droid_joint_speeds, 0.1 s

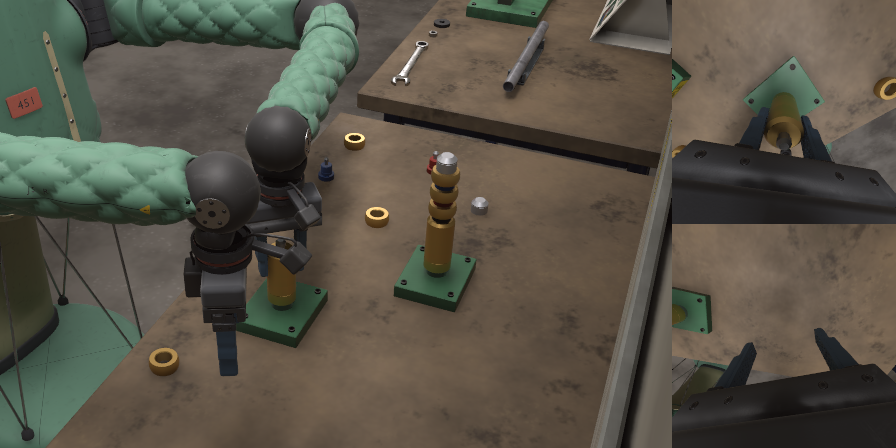R joints 124 46 -123 79 113 -88 -8, 892 -430 172, 0 0 -100, 56 -83 0, 82. L joints 99 7 -89 78 98 -94 -153, 811 -191 99, 0 0 -100, -69 -72 0, 43. Torso joints 497. Camera 1404 -1092 914, -40 72 -57, 87 50 2

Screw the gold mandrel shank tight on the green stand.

[0.00, 0.00, 0.00, 0.00, 0.00, 0.00, 0.00, 0.25, 0.00, 0.00, 0.00, 0.00, 0.00, 0.00, -0.02, 0.70, 0.000]
